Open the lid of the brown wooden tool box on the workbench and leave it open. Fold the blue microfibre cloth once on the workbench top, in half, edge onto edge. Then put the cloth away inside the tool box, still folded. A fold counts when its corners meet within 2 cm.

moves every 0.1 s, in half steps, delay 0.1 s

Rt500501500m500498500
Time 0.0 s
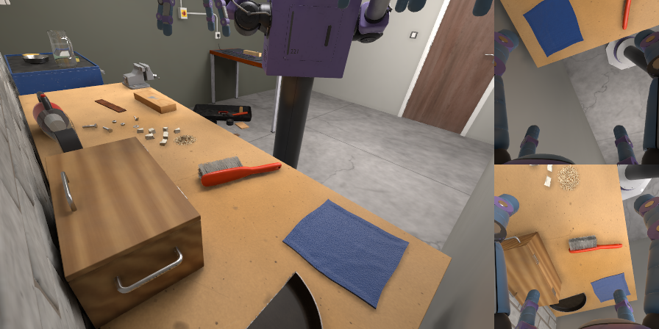C533 R463513451500600500593500462195t500390679i609500679m500609679r391500679 L574493381500600500408500538195t500610679i610500679m500390679r390500679

Rt500505501m500492502
Rt500526508m500483505
Rt500526507m500483504
Rt500526506m500485504
Rt500523503m500486503
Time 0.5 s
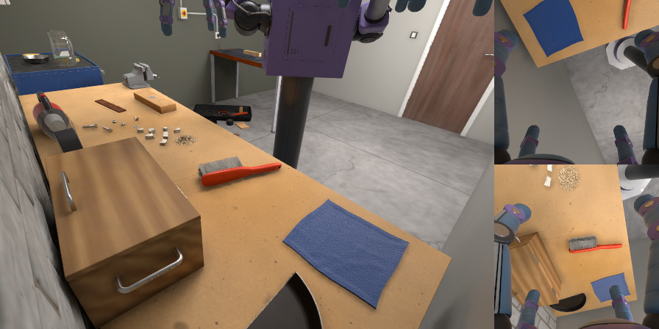C533 R463513451500600500593500462165t500411685i609500679m500595683r391500679 L574493381500600500408500538195t500610679i610500679m500390679r390500679

Rt500519501m500488503
Rt500514500m500488503
Rt500508499m500488502
Rt500507499m500487502
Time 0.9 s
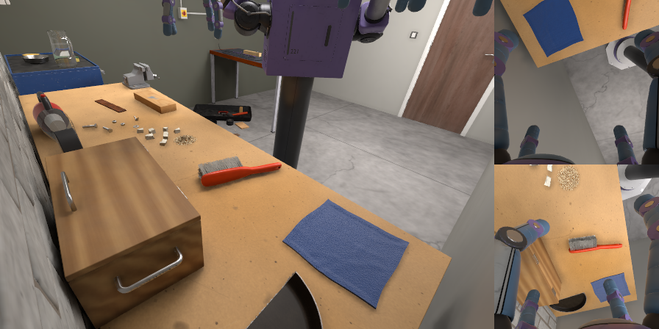C533 R463513451500600500593500462125t500436688i609500679m500580686r391500679 L574493381500600500408500538195t500610679i610500679m500390679r390500679

Rt500506498m500487501
Rt500506498m500487501
Rt500506497m500487500
Rt500507497m500487500
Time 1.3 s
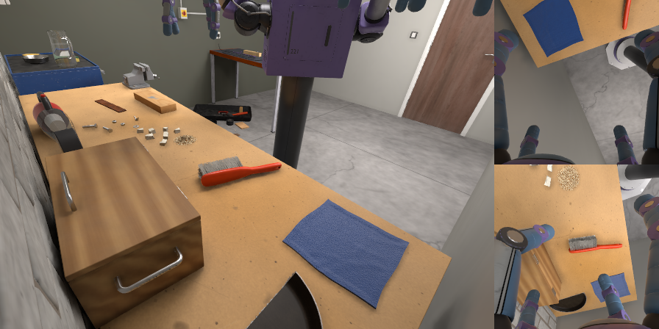C533 R463513451500600500593500462102t500444686i609500679m500565688r391500679 L574493381500600500408500538195t500610679i610500679m500390679r390500679

R503502488498496499500t500508497m500487500
R512514443487482494500t500508496m500488500
R520526399479470488500t500507496m500488499
R526534377474464485500m500487498
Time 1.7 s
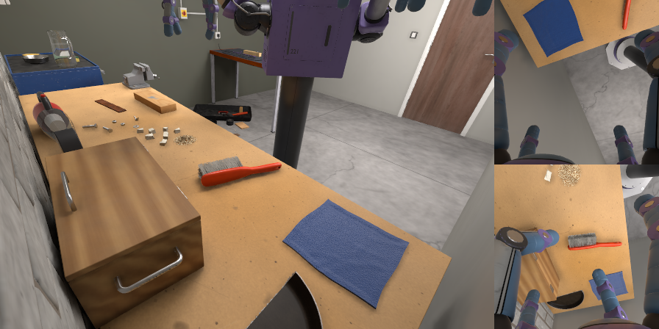C533 R464514446502600496595497467077t500454682i609500679m500550688r391500679 L574493381500600500408500539195t500610679i610500679m500390679r390500679

R527534373469462485500m500487498
R528534378467464486500m500488498
R527536380465464485500m500488498
R523538382465466485500m500488497
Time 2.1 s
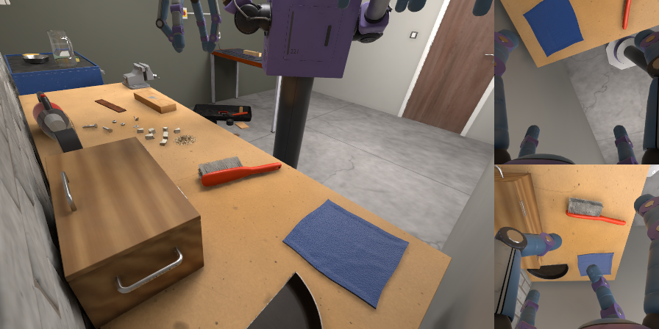C533 R470521419515597480599484496058t500458679i610500679m500535686r391500679 L574493381500600500408500538195t500610679i610500679m500390679r390500679

R521538386464468487500m500488497
R516538392461470488500m500488496
R511538399460472487500m500489496
R502536408459474489500m500489496
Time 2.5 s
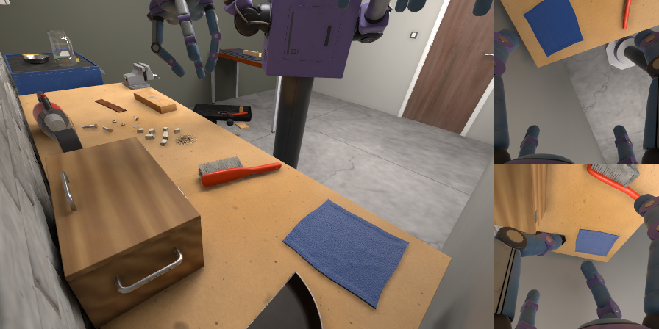C533 R476529395530588464594478524044t500458679i610500679m500521683r391500679 L574493381500600500408500539195t500610679i610500679m500390679r390500679

R496532416458476491500m500492497
R486526427458480491500
R477522436460482492500
R470516448461486494500
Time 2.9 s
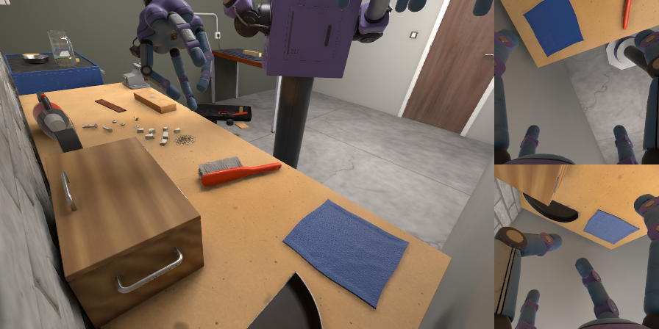C533 R476535377544573448586481547033t500458679i610500679m500511679r391500679 L574493381500600500408500538195t500610679i610500679m500390679r390500679

R466514455460490496500
R463512467460494496500
R458512476459496498500
R456508486457500502500
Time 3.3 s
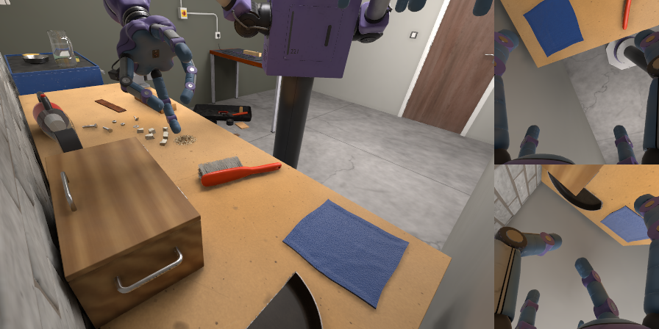C533 R470538366552555435581494558033t500458679i610500679m500510679r391500679 L574493381500600500408500538195t500610679i610500679m500390679r390500679

R451506496458506504500
R453504506461510508500
R456504514464514510500
R464504516471516510500
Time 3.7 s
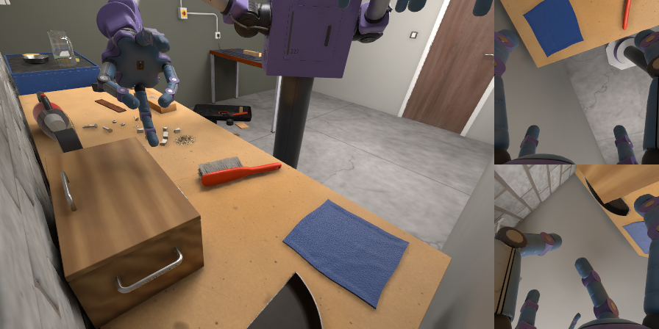C533 R460538364548535420582513556033t500458679i610500679m500510679r391500679 L574493381499600500408499538195t500610679i610500679m500390679r390500679

R472504513476516508500
R476504508480516508500
R480508506484518510500
R483508503486518511500
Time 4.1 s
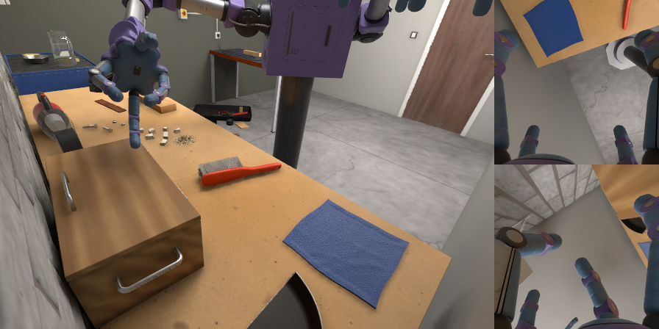C533 R453539366537523410586529542033t500458679i610500679m500510679r391500679 L574493381499600500408499538195t500610679i610500679m500390679r390500679

R489508499488520512500
R492510494489520513500
R491510491493526514500
R490510489496532518500
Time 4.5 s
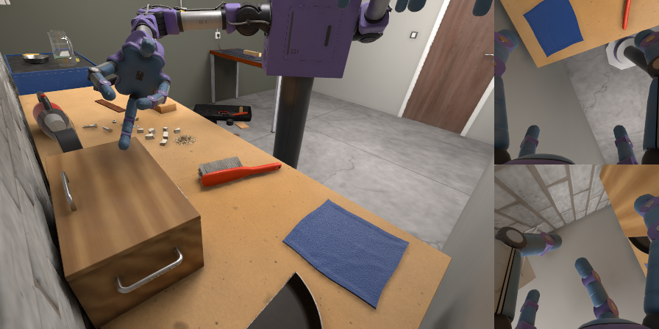C533 R449540366522518404587540527033t500458679i610500679m500510679r391500679 L574493381500600500408499538195t500610679i610500679m500390679r390500679

R491506487501534521500
R491506487509532522500
R491506487517528524500
R490504484524526525500
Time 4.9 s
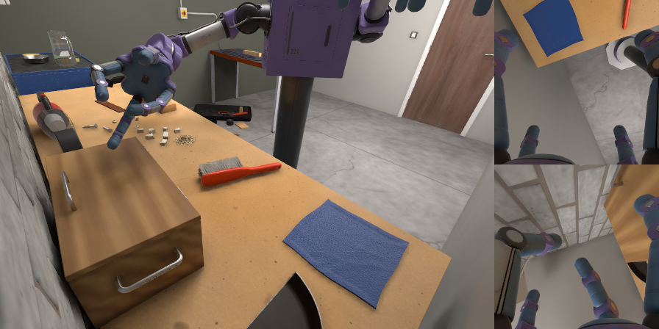C533 R446542364497520402584553509033t500458679i610500679m500510679r390500679 L574493381500600500408500539195t500610679i610500679m500390679r390500679

R487502481531524524500
R486502478535520524500
R483504474540518524500
R481506471546516524500
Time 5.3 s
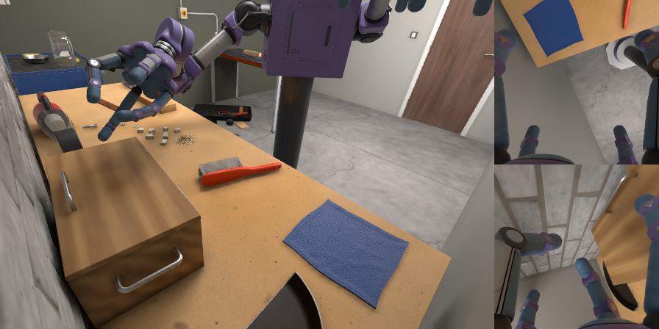C533 R443543360477538410575565509033t500458679i610500679m500510679r390500679 L574493381500600500408500538195t500610679i610500679m500390679r390500679

R477512469552516525500
R474522467557516525500
R472534466558516523500
R467546467556514522500
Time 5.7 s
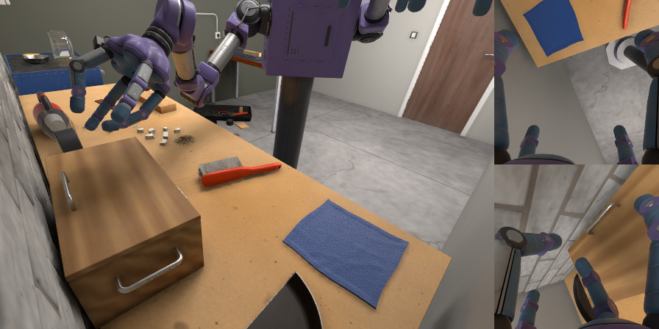C533 R437546355461561431565571527033t500458679i610500679m500510679r390500679 L574493381500600500408500538195t500610679i610500679m500390679r390500679

R467552471550512520500
R477536482532508513500
hold
hold
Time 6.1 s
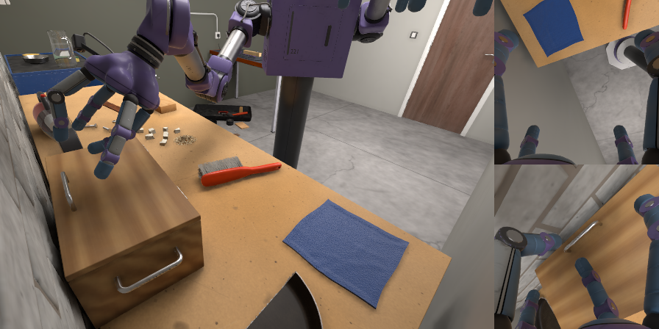C533 R432555349448575458558567546033t500458679i610500679m500510679r390500679 L574493381500600500408500538195t500610679i610500679m500390679r390500679

hold
hold
hold
hold
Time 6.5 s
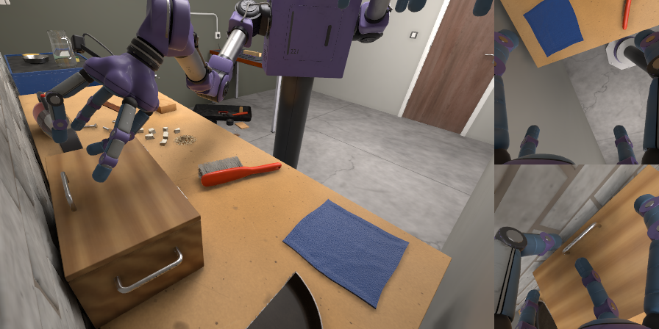C533 R431555350447574459558567546033t500458679i610500679m500510679r390500679 L574493381500600500408500538195t500610679i610500679m500390679r390500679

hold
R497500501
hold
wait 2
R494512495502500496500
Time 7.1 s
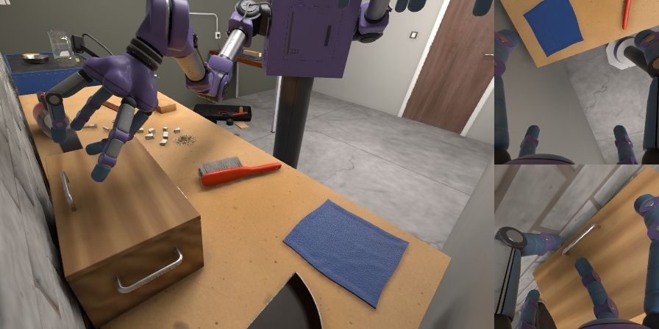C533 R431555350447574459558567546033t500458679i610500679m500510679r390500679 L574493381500600500408499538195t500610679i610500679m500390679r390500679

R484524488506500492500
R475536479510500489500
R472542475511500487500
R476544480508500488500
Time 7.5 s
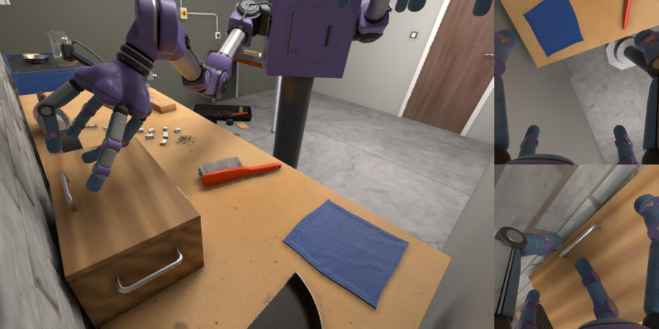C533 R428560347451578462561562548033t500458679i610500679m500510679r390500679 L574493381500600500408500538195t500610679i610500679m500390679r390500679

R483538485506500492500
R491534491504500495500
R494532495503500495500
R495530497
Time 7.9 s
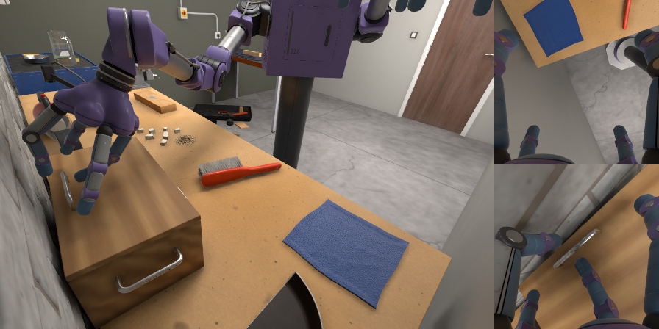C533 R424569344456583467566555552033t500458679i610500679m500510679r390500679 L574493381500600500408500538195t500610679i610500679m500390679r390500679

R496526498501500498500
R500516500501500498500
hold
R500500500
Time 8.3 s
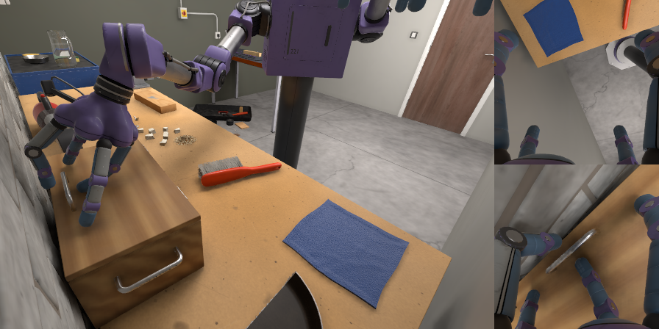C533 R424574344458585467567553552033t500458679i610500679m500510679r390500679 L574493381500600500408500538195t500610679i610500679m500390679r390500679

hold
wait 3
R501498498
hold
hold
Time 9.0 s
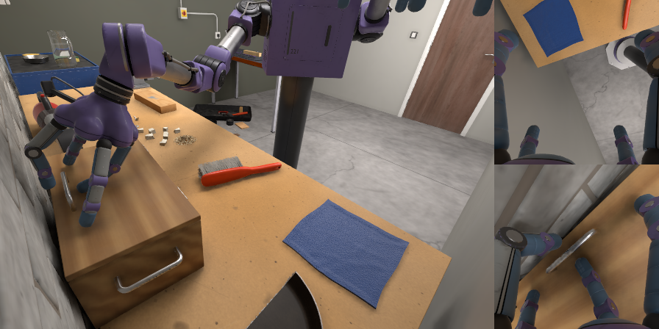C533 R424574343458585467567553552033t500458679i610500679m500510679r390500679 L574493381500600500408500538195t500610679i610500679m500390679r390500679

hold
R500506500
R500512500
hold
Rm500502502
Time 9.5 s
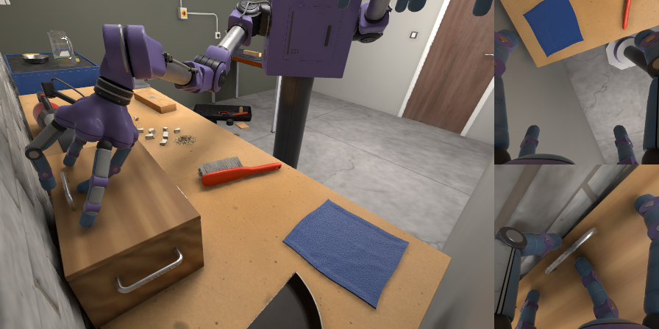C533 R424575343458585467567553552031t500458679i610500679m500508678r390500679 L574493381500600500408500538195t500610679i610500679m500390679r390500679

R500504500m500505504
Rm500506504
Rm500509505
R499500497m500512505
R496496494m500513505
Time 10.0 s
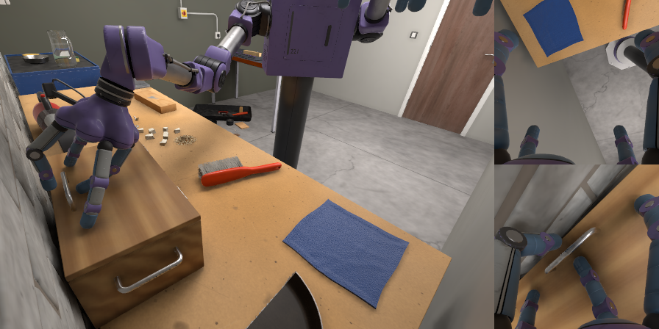C533 R424575343458585467567553552029t500458679i610500679m500507678r390500679 L574493381500600500408500538195t500610679i610500679m500390679r390500679

R494494490
R488498488m499510503
R485502486m497505502
R485504486m497499500
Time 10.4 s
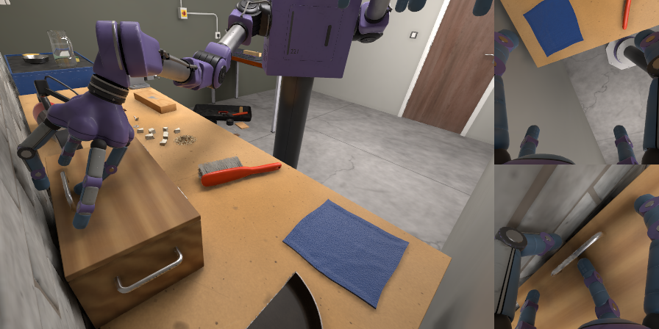C533 R422573341458585467567553552037t500458679i610500679m501515681r390500679 L574493381500600500408500538195t500610679i610500679m500390679r390500679

R487504489m497494499
Rm499492498
Rt500498500m501493497
Rt500497500m502498499
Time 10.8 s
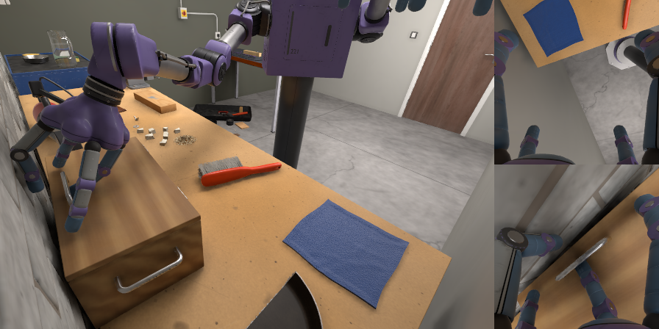C533 R420573340457584466566554551030t500460679i610500679m498509679r390500679 L574493381500600500408500538195t500610679i610500679m500390679r390500679

Rt500496500m502501500
Rt500509501m502500498
Rt500508503m501499498
Rm500499499
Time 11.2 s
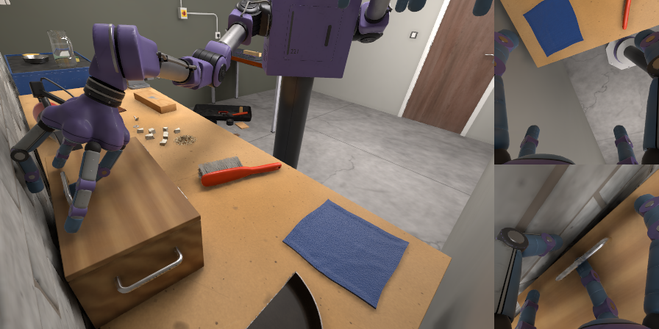C533 R420574340457584466566555551026t500462679i610500679m500508678r390500679 L574493381500600500408500538195t500610679i610500679m500390679r390500679

hold
hold
hold
hold
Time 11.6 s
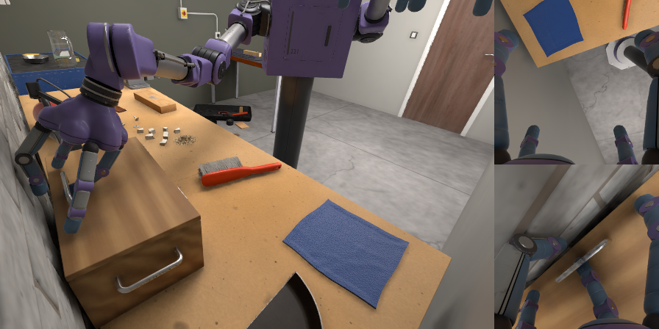C533 R420574340458585467567553552021t500467681i610500679m500508677r390500679 L574493381500600500408500538195t500610679i610500679m500390679r390500679

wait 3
Rt500510501
hold
Rt500510501
Rt500515496
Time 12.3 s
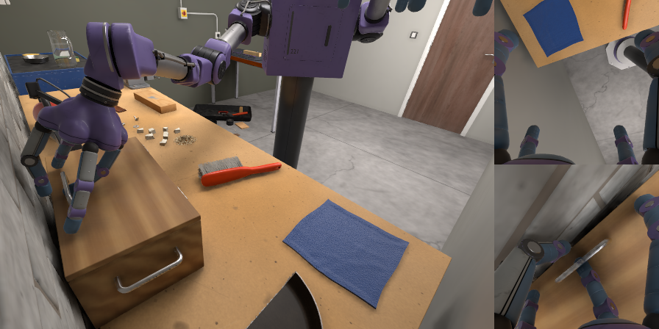C533 R420574340458585467567553552013t500476682i610500679m500508677r390500679 L574493381500600500408500538195t500610679i610500679m500390679r390500679

Rt500518494
hold
hold
hold
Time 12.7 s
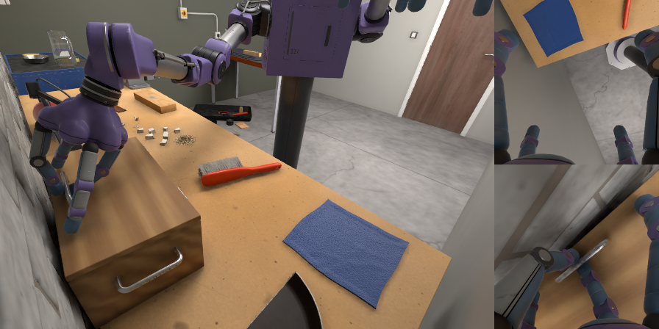C533 R420574340458585467567553552000t500492678i610500679m500509678r390500679 L574493381500600500408500538195t500610679i610500679m500390679r390500679

hold
R502488501
R506476505499500502500
R512462508498500504500t500503498
R516454512498500504500t500505497m500494497
R523442518496500505500t500508495m500492495
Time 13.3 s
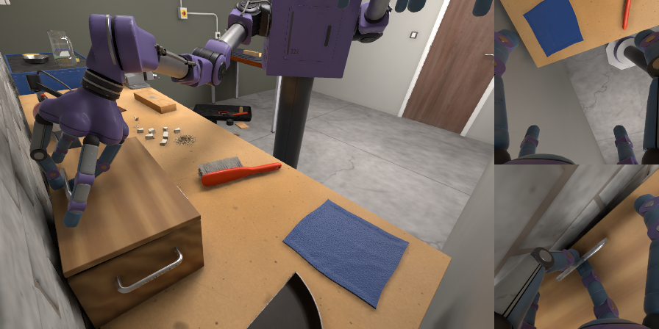C533 R421570340457584467566554552000t500492678i610500679m500510679r390500679 L574493381500600500408500538195t500610679i610500679m500390679r390500679

R532434522496500505500t500511493m500489493
R541428531495500506500t500513491m500489493
R547430536494500508500t500514491m501488493
R556436540493500510500t500515491
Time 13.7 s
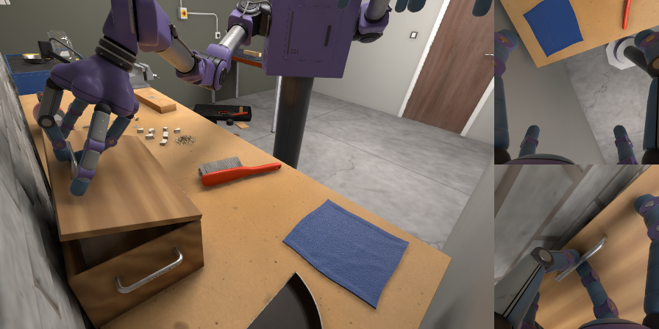C533 R426556345454581463564559549000t500493677i610500679m500507677r390500679 L574493381500600500408499538195t500610679i610500679m500390679r390500679

R561444545495500511500t500498502m500505504
R566454547495500511500t500495504m499510506
R569462551493500510500t500492505m499513507
R570470553490500511500t500497501m499504501
